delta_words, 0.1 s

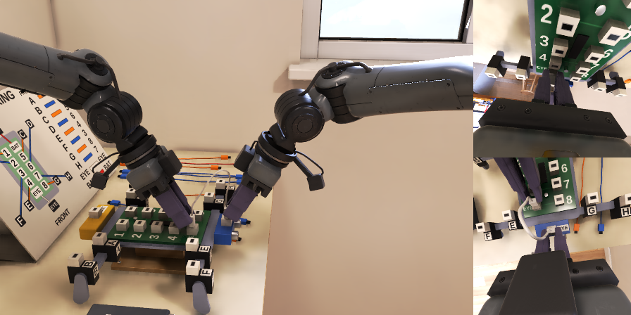R -5 401 721, -50 86 6, 12 0 99, 13. L -93 406 706, 51 86 -6, 12 1 99, 13. Base. Camera 504, 0 38 92, 100 0 0

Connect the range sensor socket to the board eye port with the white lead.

R left 1 down 1 tipaway 0 open 12 L down 1 tipaway 0 open 12 B500500500
